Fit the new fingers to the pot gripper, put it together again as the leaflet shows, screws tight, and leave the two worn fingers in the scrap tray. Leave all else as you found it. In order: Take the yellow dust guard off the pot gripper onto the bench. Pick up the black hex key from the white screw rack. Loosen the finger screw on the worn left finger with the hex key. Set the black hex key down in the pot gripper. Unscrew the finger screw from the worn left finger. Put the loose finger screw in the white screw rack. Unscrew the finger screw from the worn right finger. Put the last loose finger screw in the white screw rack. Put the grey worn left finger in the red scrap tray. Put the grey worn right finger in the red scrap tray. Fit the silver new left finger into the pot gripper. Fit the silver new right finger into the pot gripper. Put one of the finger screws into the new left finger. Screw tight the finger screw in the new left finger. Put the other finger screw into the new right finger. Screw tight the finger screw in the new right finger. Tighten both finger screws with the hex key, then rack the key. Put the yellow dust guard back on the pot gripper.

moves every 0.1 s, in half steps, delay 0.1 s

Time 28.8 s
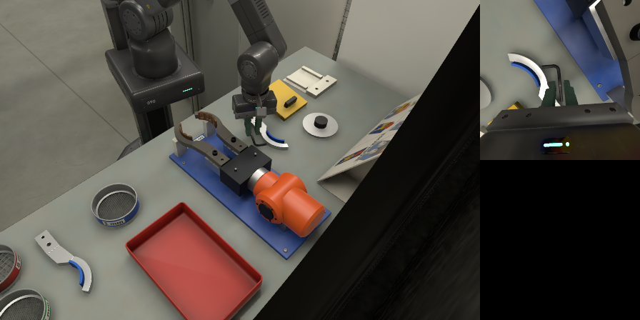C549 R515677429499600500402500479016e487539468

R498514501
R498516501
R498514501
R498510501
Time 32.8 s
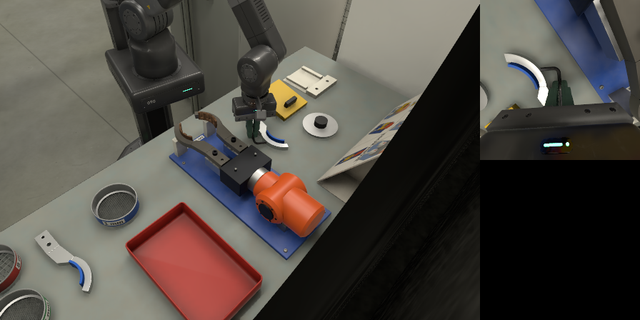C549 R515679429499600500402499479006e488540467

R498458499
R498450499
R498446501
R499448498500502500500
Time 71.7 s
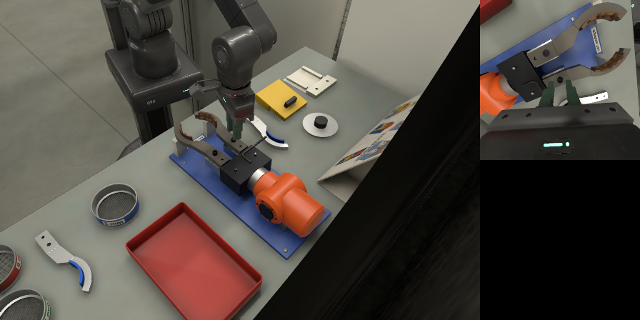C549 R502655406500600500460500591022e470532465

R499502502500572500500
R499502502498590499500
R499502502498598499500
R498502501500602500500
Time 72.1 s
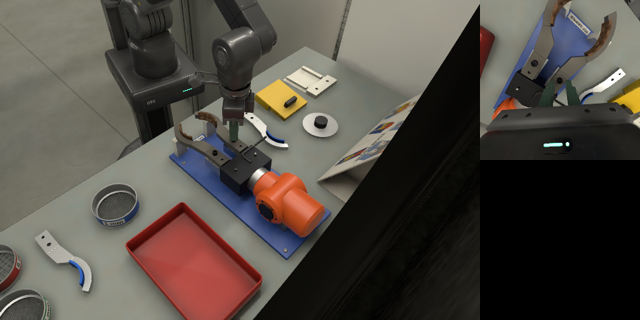C549 R501656406500600500515500599022e470533465

R498504501500602500500
R498504501500600500500
R499504502501600498500
R499502502499602498500
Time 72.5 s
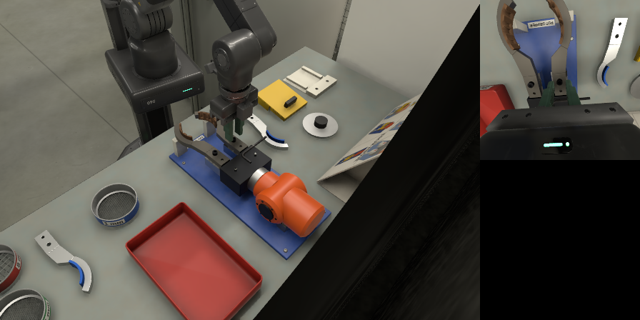C549 R501657406500600500584500554022e471533464

R498502501500602500500
R498502501500600500500
R498504501500600500500
R499504502500602500500
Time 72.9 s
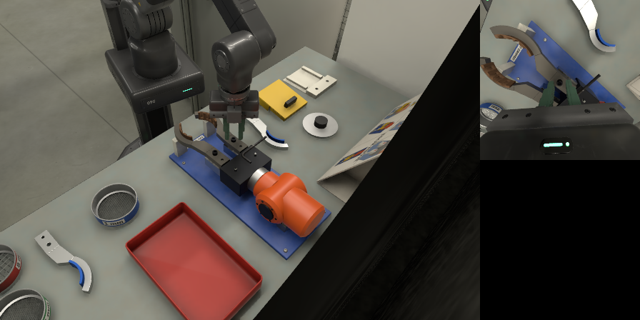C549 R501658406500600500600500492022e471533464

R499504502500602500500
R498502501500600500500
R498502501498600499500
R498504501498602499500
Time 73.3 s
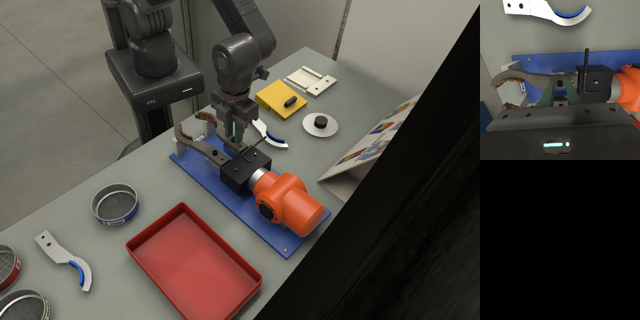C549 R501658406500600500567500426022e472534463

R499504502500602500500
R499504502501600498500
R499504502498600499500
R498504501500598500500
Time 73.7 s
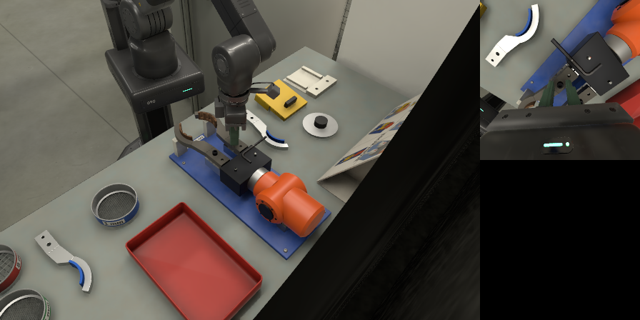C549 R502660406500600500498500400022e472534463

R498502501500580500500
R498500501500558500500
R499500502498532499500
hold
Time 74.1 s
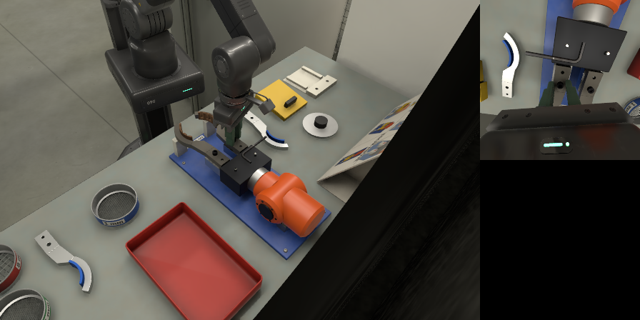C549 R502660406500600500446499416022e472534463

hold
hold
R498498501500500500496
hold
hold
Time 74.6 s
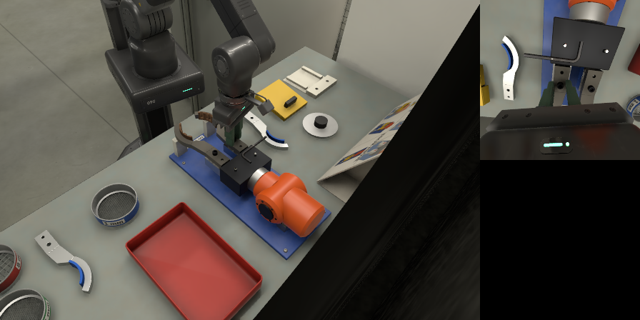C549 R502660406499600499446499416022e472534463

R499498502500500500496
R499498502500500500496
R499498502500500500496
R498498501500500500496
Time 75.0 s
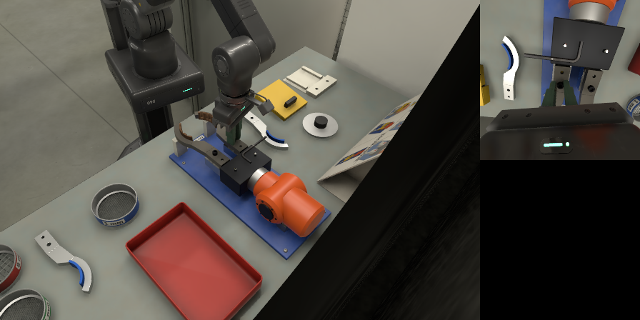C549 R502660406499600499446499416013e472534463

hold
R499498502500500500497
R499498502500500500497
R499498502500500500497
R499498502500500500497
R499498502500500500497
R499498502501500498497
R499498502501500498497
R499498502500500500505
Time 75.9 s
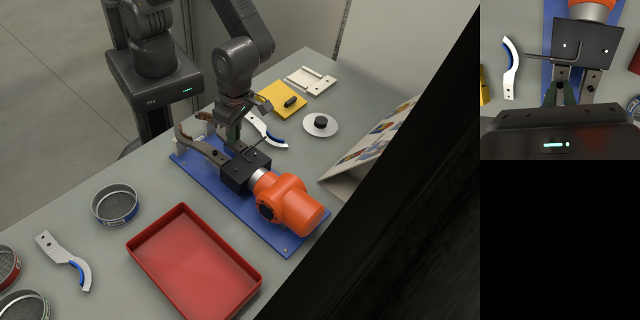C549 R502660406500600500446500416012e472534463

R499498502500488500500
R499498502500468500500
R499498502500442500500
R499498502500418500500
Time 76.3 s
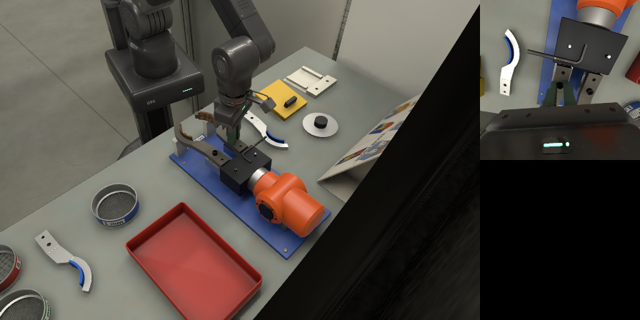C549 R502660406500600500460499408012e472534463

R499498502500402500500
R499498502500398500500
R499498502500398500500
R499498502500396500500
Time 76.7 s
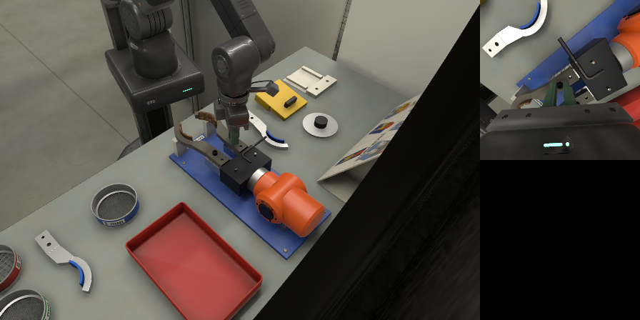C549 R501660406500600499530499405012e472534463

R499498502500396500500
R499498502500398500500
R499498502500398500500
R499498502500396500500
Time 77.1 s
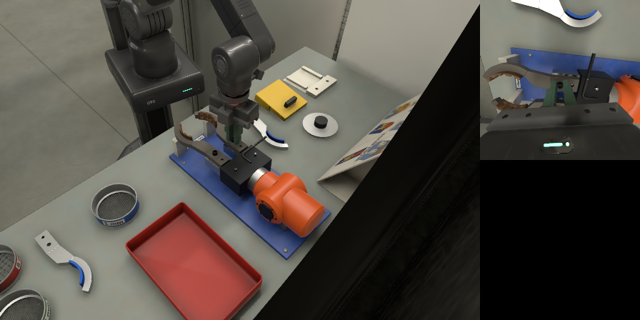C549 R501660406500600499588500452012e472534463

R499498502500396500500
R499498502500398500500
R499498502500398500500
R499498502500396500500
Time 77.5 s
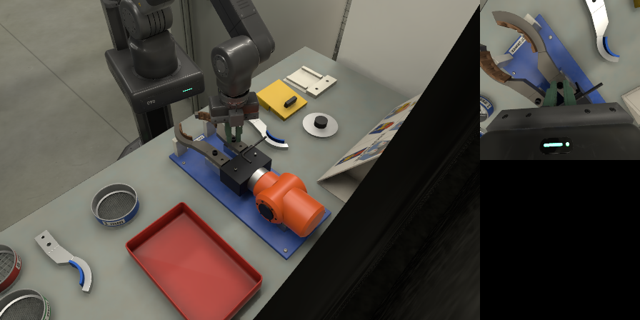C549 R501660406501600500596500527012e472534463

R499498502500396500500
R499498502500398500500
R499498502500398500500
R499498502500398500500
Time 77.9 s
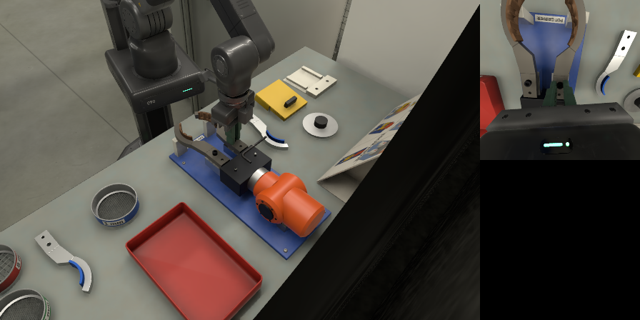C549 R501660406500600500550500586012e472534463

R499498502500396500500
R499498502500396500500
R499498502500398500500
R499498502500398500500
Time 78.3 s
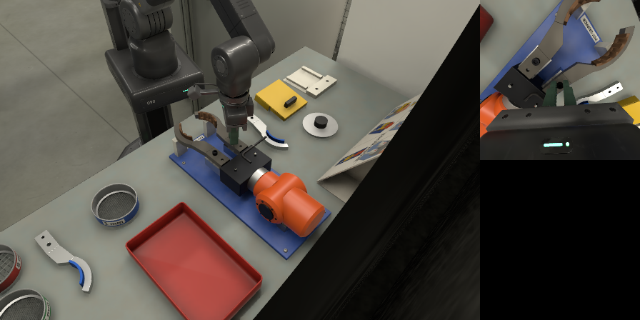C549 R501660406500600501476500597012e472534463

R499498502500396500500
R499498502500396500500
R499498502500398500500
R499498502500398500500
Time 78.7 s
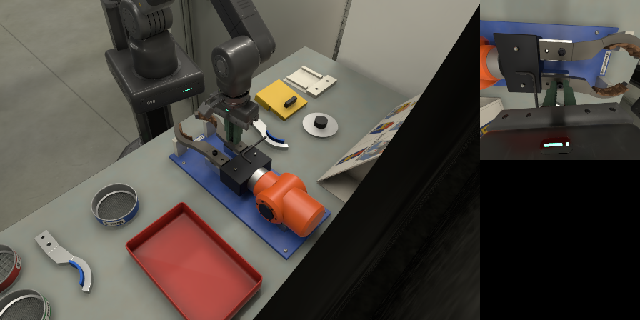C549 R501660405499600500415499553012e472534463

R499498502500396500500
R499498502500396500500
R499498502500408500500
R499498502500430500500
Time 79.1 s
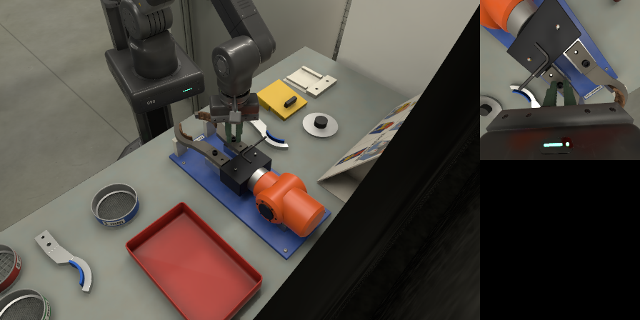C549 R501660405499600500402499480012e472534463

R499498502501456498500
R499498502501480498500
hold
hold
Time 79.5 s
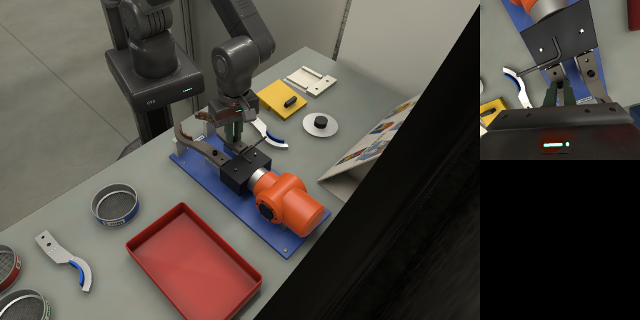C549 R502660406500600500411500454012e472534463

R499498502500500500515
R499498502500500500509
hold
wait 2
R498498501
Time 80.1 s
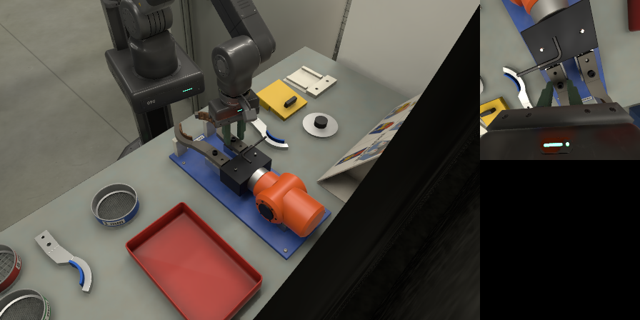C549 R502660406500600500411500454026e472534463

hold
hold
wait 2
R498498501500522500500
R499498502500546500500
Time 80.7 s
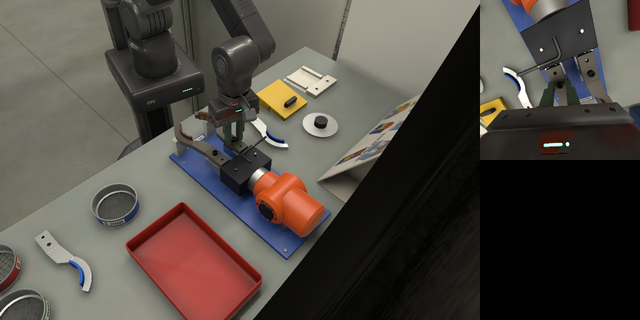C549 R502660406500600500410500456021e472534463

R499498502498572499500
R499500502498592499500
R498500501500602500500
R498500501500602500500
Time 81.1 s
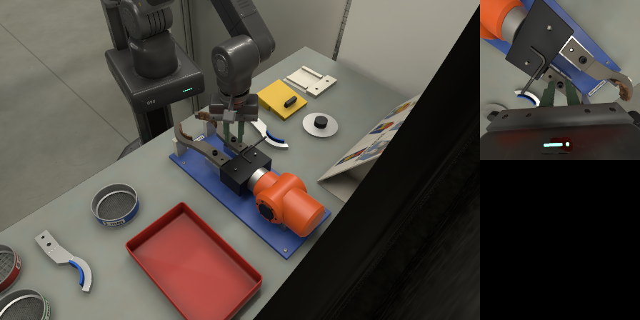C549 R502660406500600500401500512021e472534463

R499498502500602500500
R499498502500604500500
R499498502500604500500
R498500501500602500500
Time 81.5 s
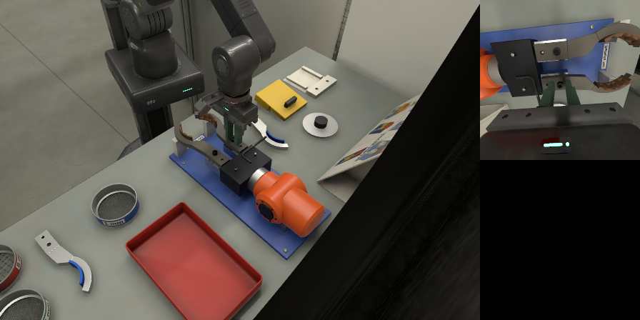C549 R501660405500600500437500578021e472534463

R498500501500602500500
R498498501500604500500
R499498502500604500500
R499498502498602499500
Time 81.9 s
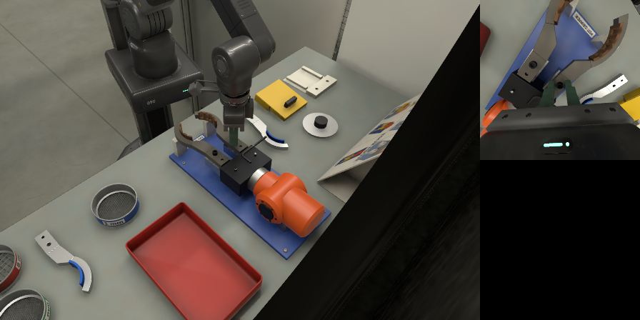C549 R501660406500600500509500600021e472534463

R499500502498602499500
R499498502500604500500
R498498501501604498500
R498498501501602498500
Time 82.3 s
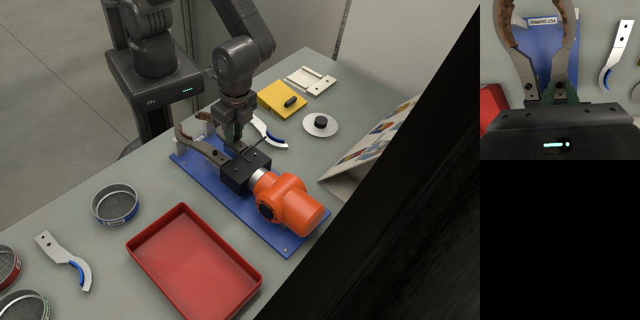C549 R501660406500600500581500558021e472534463

R498500501500602500500
R499500502500602500500
R499498502500604500500
R499498502500604500500
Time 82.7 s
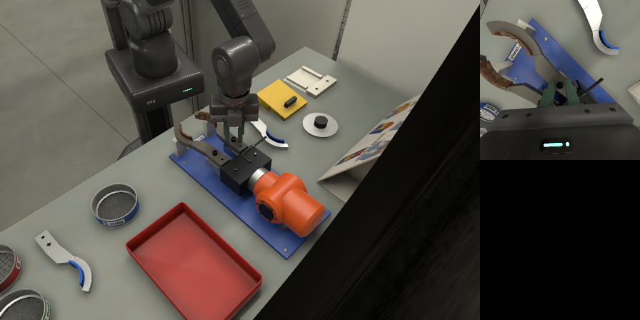C549 R501660406500600500600500495021e472534463

R498498501500602500500
R498500501498602499500
R498498501498604499500
R499498502500604500500
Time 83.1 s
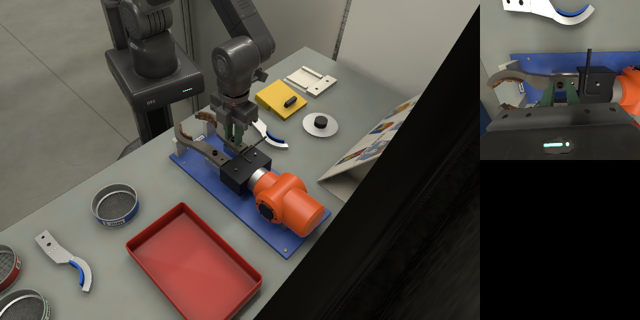C549 R501660406500600499568500427021e472534463

R499498502501602498500
R499500502500602500500
R498500501500602500500
R499498502498600499500
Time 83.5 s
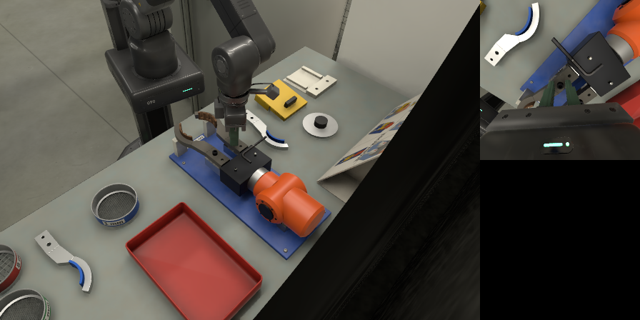C549 R502660406499600500499500400021e472534463

R498498501498582499500
R499498502500558500500
R500500500500532500500
hold
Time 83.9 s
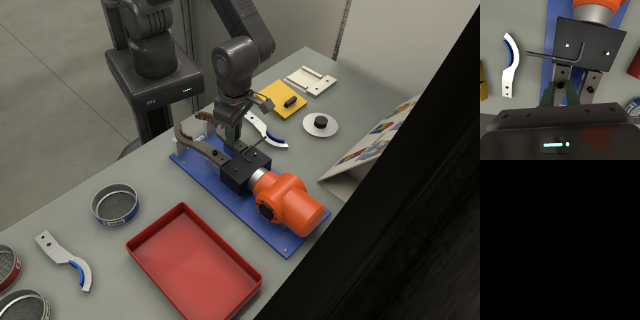C549 R502660406500600500448500415021e472534463

hold
hold
R498498501500500500496
hold
hold
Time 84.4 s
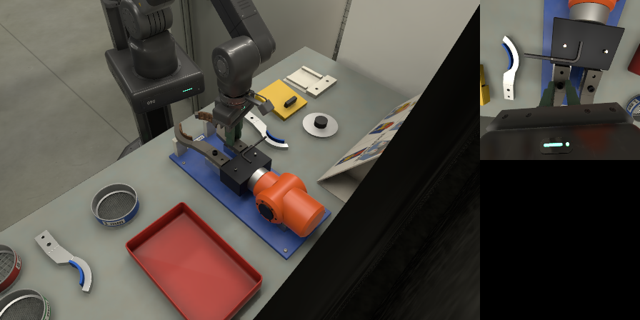C549 R502660406499600500446499416020e472534463

R499498502500500500496
hold
R499498502500500500496
hold
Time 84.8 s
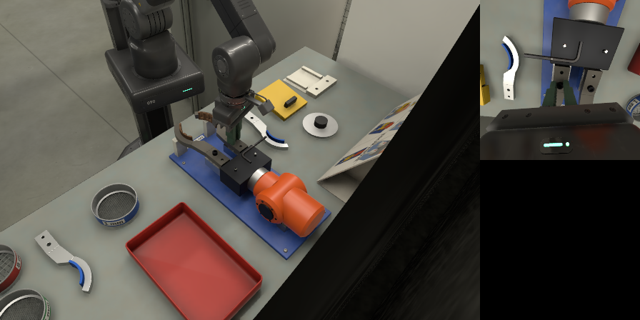C549 R502660406499600500446499416013e472534463

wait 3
R499498502500478500500
R499498502500454500500
R499498502500428500500
R499498502501408498500
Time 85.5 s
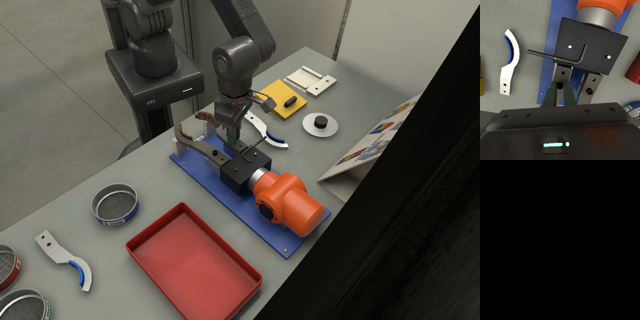C549 R502660406499600500460499408012e472534463

R499498502501398498500
R499498502500398500500
R499498502500398500500
R499498502500396500500
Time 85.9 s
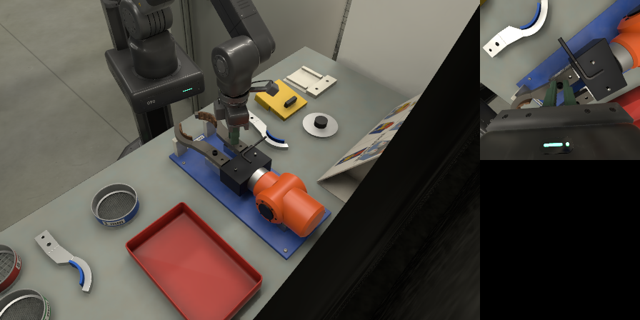C549 R501660406500600499539500408012e472534463

R499498502500396500500
R499498502500398500500
R499498502500398500500
R499498502500398500500
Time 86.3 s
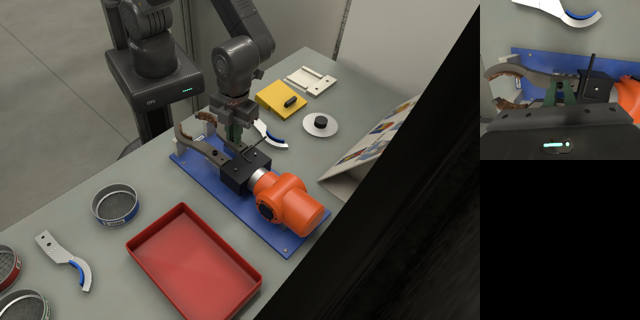C549 R501660406500600500592500461012e472534463

R499498502500396500500
R499496502500396500500
R499496502500398500500
R500498500500398500500
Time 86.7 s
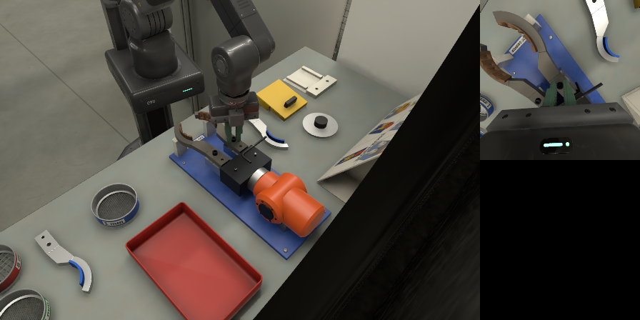C549 R501660406500600500596500527012e472534463

R500496500500396500500
R500496500500396500500
R499496502500398500500
R499496502498398499500
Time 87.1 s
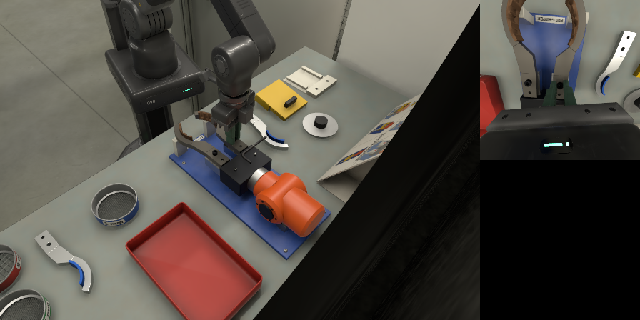C549 R501660406500600501542500591012e472534463

R499496502498396499500
R499496502500396500500
R499496502500398500500
R499496502500398500500
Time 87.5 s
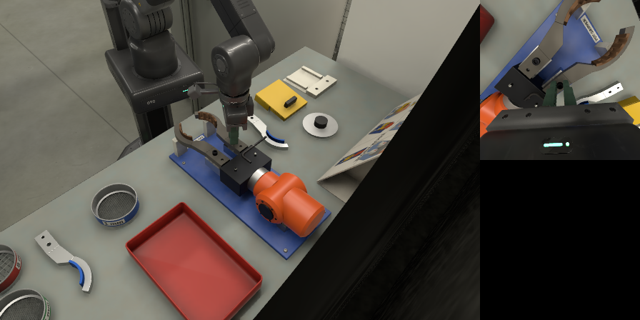C549 R501660406500600500476500597012e472534463

R499496502500396500500
R499496502500396500500
R499496502500398500500
R499496502500398500500
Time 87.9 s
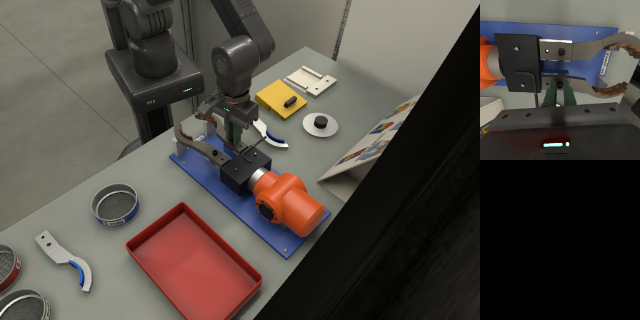C549 R501660405500600500415500553012e472534463

R499496502500398500500
R499496502500400500500
R499496502500418500500
R499496502500440500500
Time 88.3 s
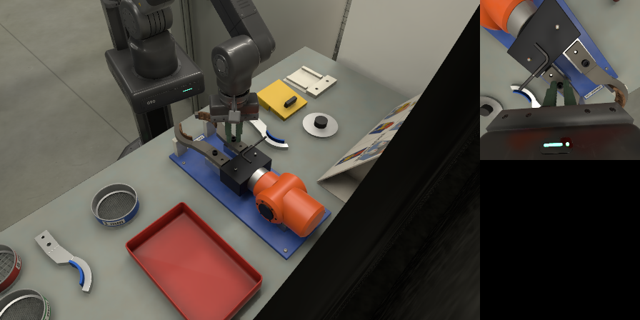C549 R501660405500600500402499481012e472534463

R499496502500468500500
hold
hold
R499496502500500500515
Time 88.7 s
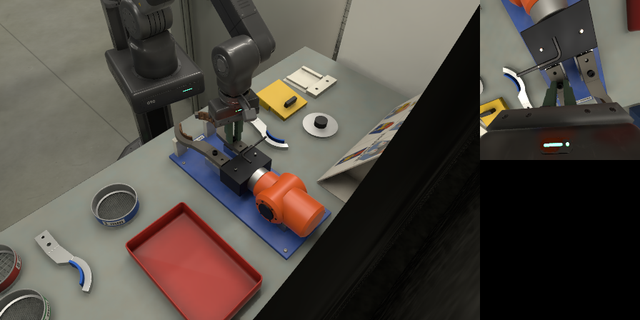C549 R502660406499600500411499454012e472534463

R499496502500500500508
hold
hold
R498500501500500500496
